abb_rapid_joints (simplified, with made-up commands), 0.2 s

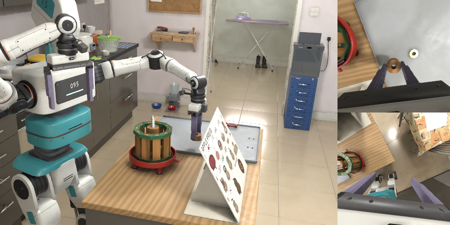R joints 144 45 -102 96 -49 112 -105, 360 -230 1260, 0 0 -100, -34 -94 0, 128. L joints 107 48 -117 73 -75 80 28, 548 375 957, 0 0 -100, -12 99 0, 51. Torso joints 386. Base. Camera 1248 -1099 1679, -47 81 -35, 86 51 2
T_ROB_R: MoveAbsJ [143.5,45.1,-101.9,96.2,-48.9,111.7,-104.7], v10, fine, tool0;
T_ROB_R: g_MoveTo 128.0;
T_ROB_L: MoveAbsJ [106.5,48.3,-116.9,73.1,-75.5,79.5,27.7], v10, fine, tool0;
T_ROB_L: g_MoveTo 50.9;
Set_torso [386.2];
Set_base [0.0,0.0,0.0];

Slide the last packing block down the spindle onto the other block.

T_ROB_L: MoveAbsJ [113.4,47.7,-117.6,78.2,-72.8,83.8,37.0], v300, fine, tool0;
T_ROB_L: g_MoveTo 40.9;
